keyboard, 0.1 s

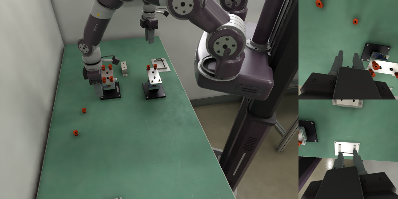R -1 562 1075, 0 100 0, -43 0 90, 27. L -216 608 706, 1 100 0, -17 1 99, 30. Base. Camera 1554, 0 68 73, 100 1 0

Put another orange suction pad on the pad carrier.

L> a18 f10 s2
